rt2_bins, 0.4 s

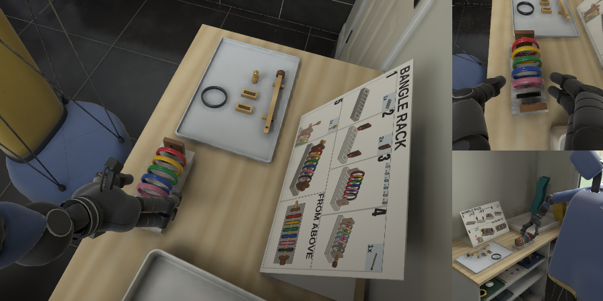R 695 -281 75, 10 62 -78, 99 -10 5, 86, tips 0 -55 177, 15 53 178, -15 54 178. Base. Camera 900 -469 678, -13 48 -86, 93 36 6

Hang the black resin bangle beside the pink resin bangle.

0 129 128 134 128 128 128 110 128 128 128 128 128 128 128 128 128 128 128 128
